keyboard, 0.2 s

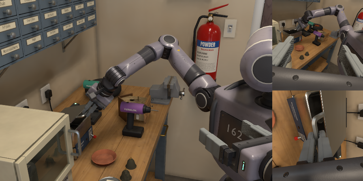R -200 536 1018, -58 80 16, -77 -60 21, 10. L 184 309 493, -35 7 93, 94 3 35, 94. Camera 1605, 0 40 92, 100 0 0

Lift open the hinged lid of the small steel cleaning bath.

R> a18 r37 w6 i1 j2 x2
